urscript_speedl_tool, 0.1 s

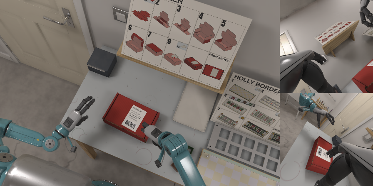R 57 1234 307, 5 100 3, -67 1 75, 96, tips 15 -12 123, 21 106 124, 4 106 125. L -229 1264 451, 53 53 67, -32 85 -42, 96, tips 15 12 123, 22 -106 124, 4 -107 125. Base. Camera 2281, 0 92 39, 100 0 0

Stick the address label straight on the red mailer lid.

speedl(in_tool([0.004, -0.002, 0.001, 0.00, 0.00, 0.00]), a=5) # right
rq_move(0) # right
set_thumb([0.000, 0.000, 0.000]) # right
set_index([0.000, 0.000, 0.000]) # right
set_middle([0.000, 0.000, 0.000]) # right
speedl(in_tool([0.000, 0.000, 0.000, 0.00, 0.00, 0.00]), a=5) # left
rq_move(0) # left
set_thumb([0.000, 0.000, 0.000]) # left
set_index([0.000, 0.000, 0.000]) # left
set_middle([0.000, 0.000, 0.000]) # left
set_base([0.000, 0.000, 0.00])
